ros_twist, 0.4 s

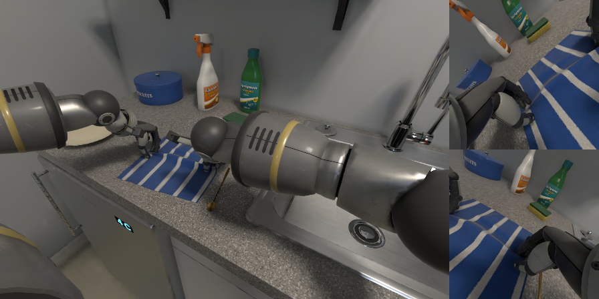R 610 305 923, -1 27 -96, 98 17 4, 10, tips 13 26 105, 20 47 106, 6 50 104, -8 34 56, -18 33 50. L 578 482 923, 2 0 -100, -98 -17 -2, 15, tips 12 -23 104, 20 -50 105, 5 -51 105, -8 -34 56, -18 -33 50. Camera 253 44 1290, 70 42 -58, 52 -86 0

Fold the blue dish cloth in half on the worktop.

right_twist: {linear: {x: 0.000, y: 0.000, z: 0.000}, angular: {x: 0.00, y: 0.00, z: 0.00}}
right_gripper: {position: 0.000}
right_thumb: {thumb_x: 0.000, thumb_y: 0.014, thumb_z: 0.000}
right_index: {index_x: -0.002, index_y: -0.016, index_z: -0.004}
right_middle: {middle_x: 0.000, middle_y: -0.015, middle_z: -0.001}
right_ring: {ring_x: 0.000, ring_y: 0.000, ring_z: 0.000}
right_little: {little_x: 0.000, little_y: 0.000, little_z: 0.000}
left_twist: {linear: {x: 0.000, y: 0.000, z: 0.000}, angular: {x: 0.00, y: 0.00, z: 0.00}}
left_gripper: {position: 0.001}
left_thumb: {thumb_x: -0.002, thumb_y: -0.007, thumb_z: 0.000}
left_index: {index_x: 0.000, index_y: 0.015, index_z: 0.001}
left_middle: {middle_x: 0.000, middle_y: 0.016, middle_z: 0.000}
left_ring: {ring_x: 0.000, ring_y: 0.000, ring_z: 0.000}
left_little: {little_x: 0.000, little_y: 0.000, little_z: 0.000}
